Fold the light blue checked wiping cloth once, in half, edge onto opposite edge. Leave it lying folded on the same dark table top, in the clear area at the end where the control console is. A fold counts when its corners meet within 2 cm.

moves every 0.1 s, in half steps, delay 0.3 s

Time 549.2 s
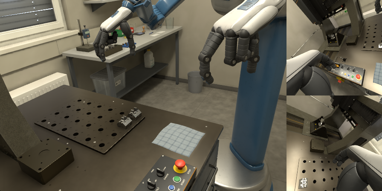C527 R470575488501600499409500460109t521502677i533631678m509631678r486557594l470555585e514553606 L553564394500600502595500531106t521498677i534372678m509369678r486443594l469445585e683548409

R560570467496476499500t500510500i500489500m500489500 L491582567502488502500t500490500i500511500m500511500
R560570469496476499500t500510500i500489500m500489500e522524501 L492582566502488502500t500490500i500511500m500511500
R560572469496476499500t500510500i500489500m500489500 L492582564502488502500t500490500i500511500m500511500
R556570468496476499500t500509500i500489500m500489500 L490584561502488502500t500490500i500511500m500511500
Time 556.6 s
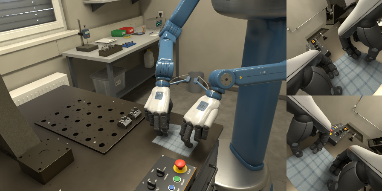C527 R514655459506600497462499408025t522545676i533592678m509590677r486558592l469555583e536573597 L542654440494600504574501567035t522461677i534406678m509405678r486443594l470444584e678586474

Rt501509498i500494499m500496499r500500499l501501499
R501506504t502522493i499488497m500489496r500500496l501501497
Rt504535486i498482494m499483493l501501496 Lt499501499
Rt503530488i498484495m499485494r500500496
Rt502519492r500500496l501501497 Lm500498500
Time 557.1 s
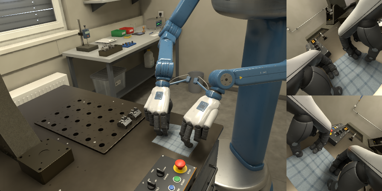C527 R514655459506600497461499408011t523554674i533586677m509586676r486558591l470556582e537573597 L541654440494600504574501567035t522462677i534406678m509405678r486443594l470444584e678586474

Rt502519492i498488496m500491497r500501496l501501497
Rt502520490i497485495m500490496r500501496l500501497 Lt500501500
Rt501521490i497484495m500489496r499501496l500501497 Lt501496500i500502500m500503500r500500499l500500499
Rt501522490r499501496l500501497 Lt501490498i499505498m500507498r500500496l501499497
